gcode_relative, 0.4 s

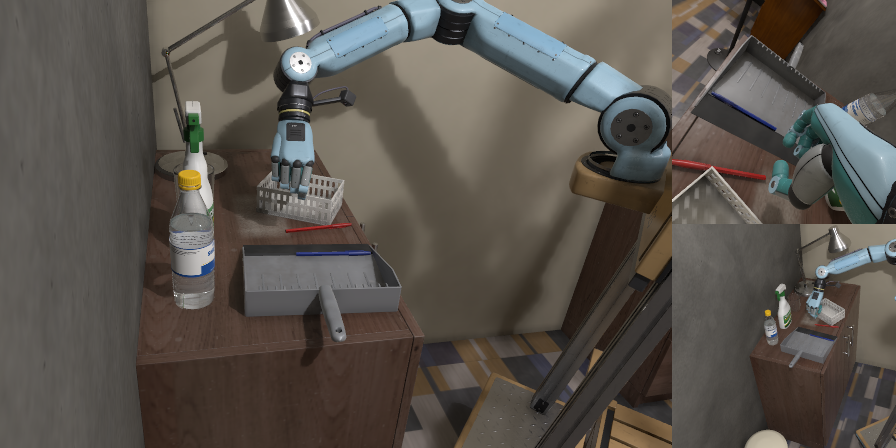R 730 342 87, -1 0 -100, -59 81 1, 9, tips 17 30 107, 18 64 108, 6 43 74, -10 40 66, -22 39 60. Camera 223 1135 532, 42 -78 -47, -86 -51 9

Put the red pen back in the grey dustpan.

G91 G1 X6.2 Y-8.5 Z-17.8 A0.1 B-0.6 C8.6 S9.1
